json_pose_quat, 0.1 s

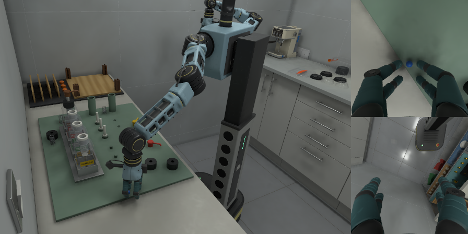R 339 -331 348, 0 0 -100, 0 100 0, 112, tips 19 -66 131, 19 66 131, -19 66 131, -19 -66 131. L -44 738 27, 0 0 -100, 57 -82 0, 27, tips 19 22 130, 19 -22 131, -19 -22 131, -19 22 131. Base. Camera -563 1245 736, 50 -72 -48, -80 -60 6
{"right": {"position": [0.339, -0.331, 0.348], "rotation": [0.001, 0.000, -1.000, 0.000], "gripper": 0.112, "thumb": [0.019, -0.066, 0.131], "index": [0.019, 0.066, 0.131], "middle": [-0.019, 0.066, 0.131], "ring": [-0.019, -0.066, 0.131]}, "left": {"position": [-0.044, 0.738, 0.027], "rotation": [0.000, -0.954, -0.300, -0.003], "gripper": 0.027, "thumb": [0.019, 0.022, 0.130], "index": [0.019, -0.022, 0.131], "middle": [-0.019, -0.022, 0.131], "ring": [-0.019, 0.022, 0.131]}, "base": [0.000, 0.000, 0.000]}

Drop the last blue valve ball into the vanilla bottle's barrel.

{"right": {"rotation": [0.001, 0.000, -1.000, -0.001]}, "left": {"position": [-0.044, 0.739, 0.029], "gripper": 0.028, "thumb": [0.019, 0.023, 0.132], "middle": [-0.019, -0.021, 0.130]}}
